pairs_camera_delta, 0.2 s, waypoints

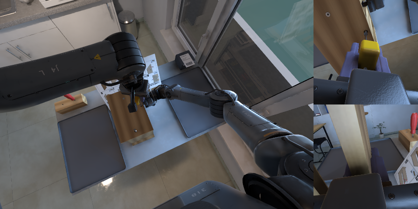R -150 -1 785, -92 36 -13, -38 -87 30, 20. L -76 -29 567, 0 33 94, 99 14 -5, 26. Base. Camera 961, 0 -33 -94

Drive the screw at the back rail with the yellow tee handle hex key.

R: position x=+0 y=+0 z=-1 rotation rx=+0.0 ry=+0.2 rz=-0.4 grip=-20 | L: position x=+0 y=+1 z=+4 rotation rx=+0.0 ry=+0.0 rz=+0.1 grip=-26 | base forward=+1 left=+0 turn_left=+0.0
